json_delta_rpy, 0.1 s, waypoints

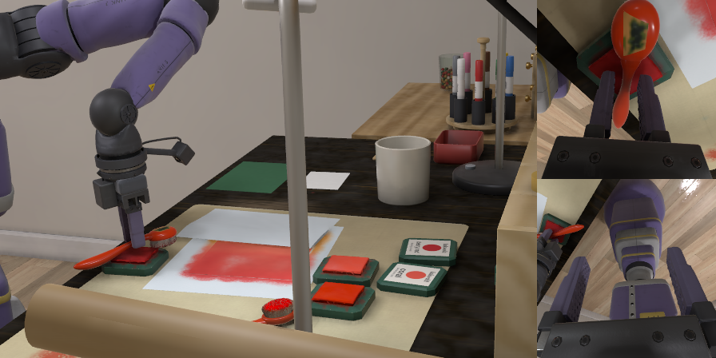R 378 9 300, 0 0 -100, 0 -100 0, 68. L 272 225 47, -1 6 -100, 100 10 0, 20. Camera 1425 -67 475, -88 38 -29, 41 91 -5

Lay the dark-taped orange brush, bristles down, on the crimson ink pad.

{"right": {"position": {"x": -0.2, "y": 0.1, "z": 0.2}, "rotation": {"roll": 0.1, "pitch": -0.1, "yaw": 0.0}}, "left": {"position": {"x": -0.2, "y": 0.1, "z": 10.3}, "rotation": {"roll": 0.0, "pitch": 0.5, "yaw": -0.3}}}
